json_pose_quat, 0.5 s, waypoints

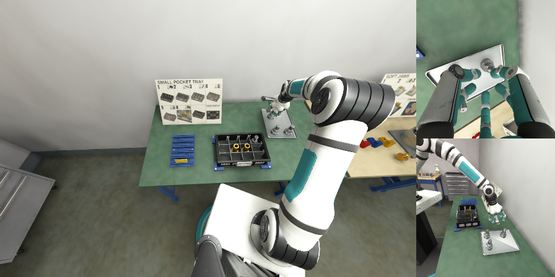R 752 35 145, 40 -1 -92, 60 -75 27, 40, tips 0 -28 146, 27 -8 147, 17 23 147, -16 22 147, -27 -9 147. Base. Camera 8 212 799, 50 19 -85, 35 -94 0
{"arm": {"position": [0.752, 0.035, 0.145], "rotation": [0.077, 0.917, 0.343, 0.189], "gripper": 0.040, "thumb": [0.000, -0.028, 0.146], "index": [0.027, -0.008, 0.147], "middle": [0.017, 0.023, 0.147], "ring": [-0.016, 0.022, 0.147], "little": [-0.027, -0.009, 0.147]}, "base": [0.000, 0.000, 0.000]}

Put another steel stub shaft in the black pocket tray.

{"arm": {"position": [0.812, 0.018, 0.123], "rotation": [0.065, 0.923, 0.313, 0.213], "gripper": 0.041, "thumb": [0.000, -0.028, 0.147], "index": [0.027, -0.009, 0.146], "middle": [0.016, 0.023, 0.146], "ring": [-0.016, 0.022, 0.146], "little": [-0.026, -0.009, 0.146]}}
